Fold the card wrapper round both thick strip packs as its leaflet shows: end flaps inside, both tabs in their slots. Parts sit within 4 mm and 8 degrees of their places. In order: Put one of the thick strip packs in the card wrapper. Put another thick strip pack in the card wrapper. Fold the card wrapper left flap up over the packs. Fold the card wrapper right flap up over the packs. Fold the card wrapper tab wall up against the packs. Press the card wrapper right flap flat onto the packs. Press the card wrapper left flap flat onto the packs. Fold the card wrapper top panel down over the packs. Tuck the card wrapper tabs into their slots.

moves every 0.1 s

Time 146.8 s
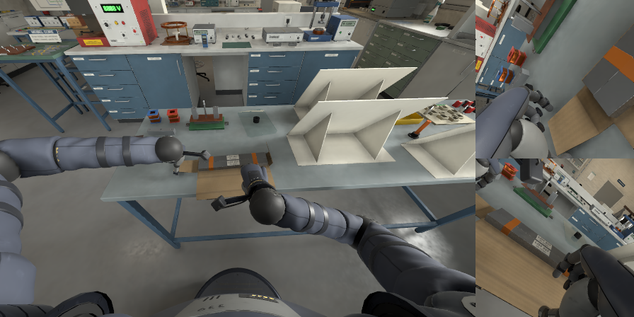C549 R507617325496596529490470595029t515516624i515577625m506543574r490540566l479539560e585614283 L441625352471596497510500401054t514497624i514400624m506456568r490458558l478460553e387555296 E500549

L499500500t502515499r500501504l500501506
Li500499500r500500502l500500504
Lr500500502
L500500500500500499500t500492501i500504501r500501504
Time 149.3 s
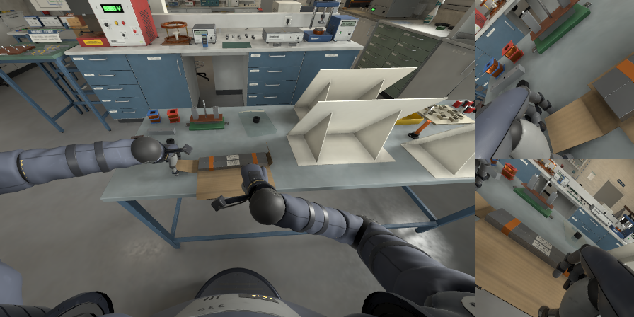C549 R507617325496596529490470595029t515516624i515577625m506543574r490540566l479539560e585614283 L440626352499600500511500401042t515492625i515413625m506457574r490460566l478461559e377557284 E500549

L500502499i501503500
hold
Li501502501
hold
L500502500i500502500
hold
Li500502500
R500500500
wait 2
Lt500500499
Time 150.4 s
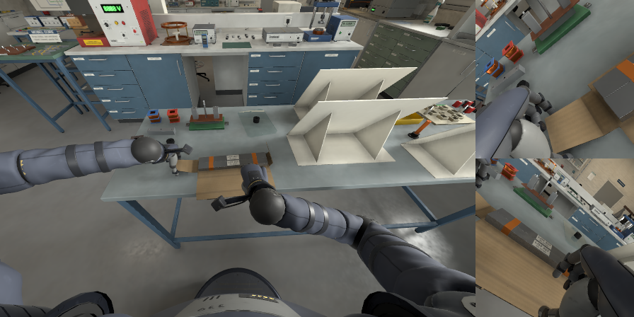C549 R507617325496595529490470595029t515516624i515577625m506543574r490540566l479539560e585614283 L440626352499600500511500401041t515492624i515415625m506457574r490460566l478461559e377557284 E500549

hold
hold
hold
Lt500500501
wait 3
Li501502500
hold
hold
Lt500500499
hold
Li500501500
hold
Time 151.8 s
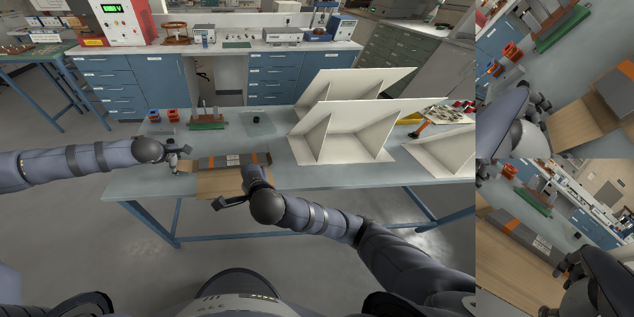C549 R507617325496595529490470595029t515516624i515577625m506543574r490540566l479539560e585614283 L440626352499600500511500401041t515492624i515415625m506457574r490460566l478461559e377557284 E500549

hold
hold
Lt500500501
hold
hold
hold
hold
hold
hold
Lt499500499
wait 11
Li500500501
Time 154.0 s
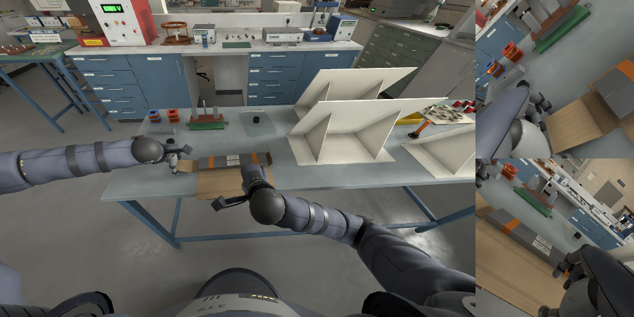C549 R507617325496595529490470595029t515516624i515577625m506543574r490540566l479539560e585614283 L440626352499600500511500401041t514492624i515415625m506457574r490460566l478461559e377557284 E500549

hold
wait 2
Li500500499
hold
hold
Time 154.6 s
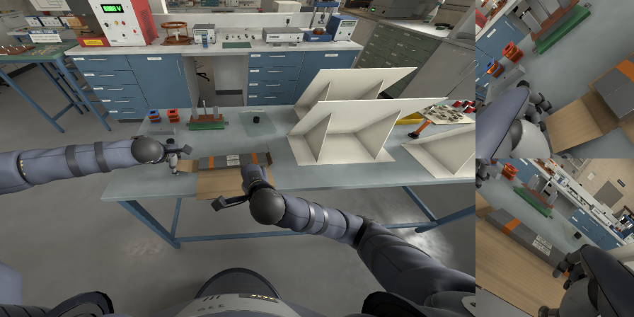C549 R507617325496595529490470595029t515516624i515577625m506543574r490540566l479539560e585614283 L440626352499600500511500401041t514492624i515415626m506457574r490460566l478461559e377557284 E500549

Lt501500501
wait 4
L500500500
L500500500500500499500
L501500500
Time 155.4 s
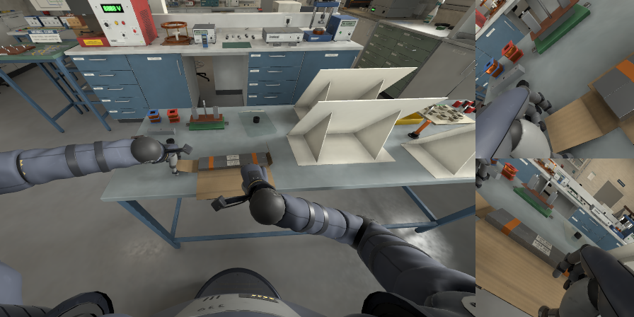C549 R507617325496596529490470595029t515516624i515577625m506543574r490540566l479539560e585614283 L440626352499600499510499401041t515492625i515415625m506457574r490460566l478461559e377557284 E500549

L501499500
hold
L501498501
L501498501
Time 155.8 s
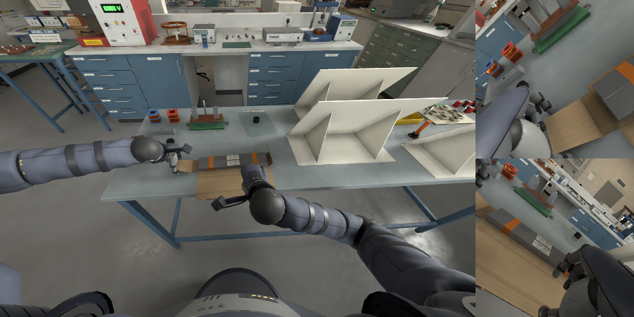C549 R507617325496596529490470595029t515516624i515577625m506543574r490540566l479539560e585614283 L441626352500600500510500401041t515492625i515415625m506457574r490460566l478461559e377557284 E500549

L501498500
L502498500
hold
hold
hold
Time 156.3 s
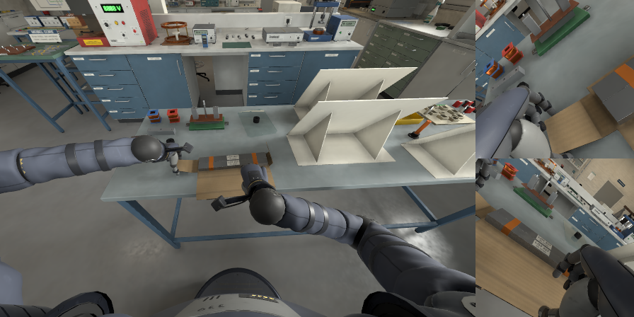C549 R507617325496596529490470595029t515516624i515577625m506543574r490540566l479539560e585614283 L441625352500600500510500401041t515492625i515415625m506457574r490460566l478461559e377556284 E500549

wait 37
Lt500502499i500498500
hold
Lt500502500i500498500
hold
hold
hold
Lt500499500i500503500
Lt500491500i500511500
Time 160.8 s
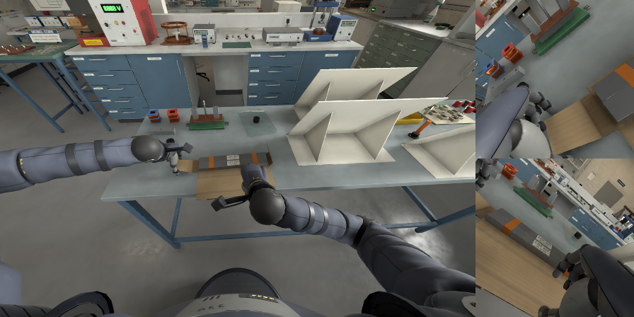C549 R507617325496596529490470595029t515516624i515577625m506543574r490540566l479539560e585614283 L441625352500600500511500401044t515494625i515413625m506457574r490460566l478461559e377556284 E500549

Lt500489500i500513500
Lt500490500i500505500
Lt500501500
Lt501496500i501506500m500500498r500500499l501500499
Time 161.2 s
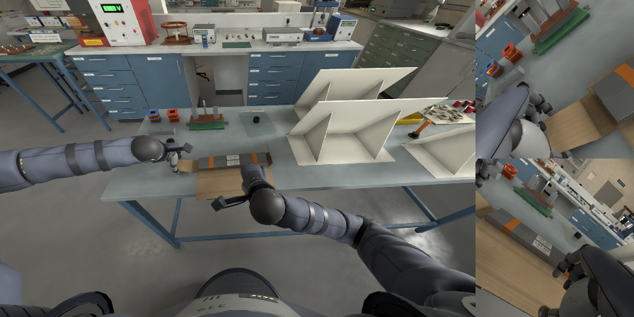C549 R507617325496596529490470595029t515516624i515577625m506543574r490540566l479539560e585614283 L441625352500600500510500401034t515488625i515421625m506457574r490460566l478461559e377556284 E500549

Lt501491499i502512499m500500497r500500497l501500497
Lt501489499i502513499m500500497
Lt501486498i501514498m500500497r500500497
Lt500486498i500512498m500500497r500500497l501499498
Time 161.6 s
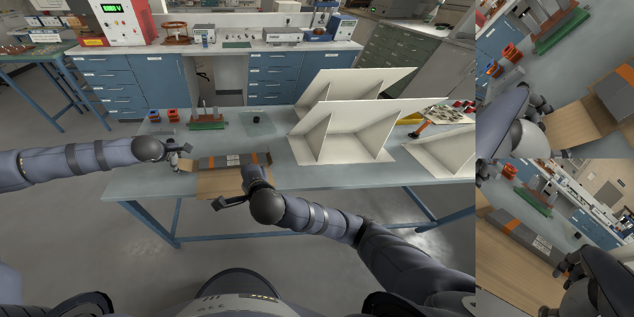C549 R507617325496596529490470595029t515516624i515577625m506543574r490540566l479539560e585614283 L441625352500600500511500401025t515483624i516428625m506457571r490460563l479461556e377556284 E500549

Lm500500497l501499498
Lt501489499m500500497r500500497l500499498
Lt501494500i501506500m500500497r500499497l500500498
Lt501497500i501503500m500500497l500500498
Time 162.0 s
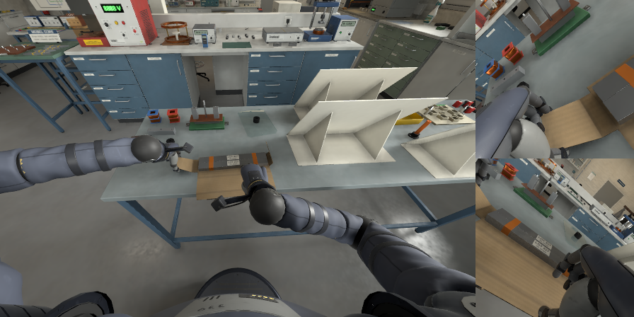C549 R507617325496596529490470595029t515516624i515577625m506543574r490540566l479539560e585614283 L441625352500600500511500401021t515480624i515430625m507456567r490460559l479460554e377556284 E500549

Lt501498500i501502500l500499499
Lt501499500i500502500m500499500r500498500
Lt501499500i500501500m500500502r500499502l500500502
Lt501500500i500501500m500500503r500500503
Li500501500m500500504r500501503l501501503
